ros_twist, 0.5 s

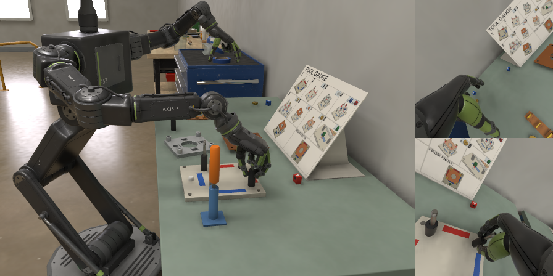R 683 -205 61, 3 3 -100, 96 26 4, 14, tips 13 30 124, 25 59 126, 7 60 126, -10 43 56, -22 41 51. L 386 412 247, 0 0 -100, -96 -26 0, 96, tips 15 12 123, 24 -105 124, 6 -106 125, -10 -40 66, -21 -39 60. Base. Camera 879 -1080 517, -33 87 -37, 93 36 2

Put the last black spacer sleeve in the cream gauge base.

right_twist: {linear: {x: -0.006, y: 0.004, z: 0.124}, angular: {x: 0.00, y: 0.00, z: 0.00}}
right_gripper: {position: 0.043}
right_thumb: {thumb_x: 0.005, thumb_y: -0.024, thumb_z: 0.001}
right_index: {index_x: -0.002, index_y: 0.030, index_z: 0.000}
right_middle: {middle_x: -0.001, middle_y: 0.030, middle_z: 0.000}
right_ring: {ring_x: 0.001, ring_y: -0.004, ring_z: 0.009}
right_little: {little_x: -0.002, little_y: -0.003, little_z: 0.009}
left_twist: {linear: {x: 0.000, y: 0.000, z: 0.000}, angular: {x: 0.00, y: 0.00, z: 0.00}}
left_gripper: {position: 0.096}
left_thumb: {thumb_x: 0.000, thumb_y: 0.000, thumb_z: 0.000}
left_index: {index_x: 0.000, index_y: 0.000, index_z: 0.000}
left_middle: {middle_x: 0.000, middle_y: 0.000, middle_z: 0.000}
left_ring: {ring_x: 0.000, ring_y: 0.000, ring_z: 0.000}
left_little: {little_x: 0.000, little_y: 0.000, little_z: 0.000}
cmd_vel: {linear: {x: 0.000, y: 0.000}, angular: {z: 0.000}}
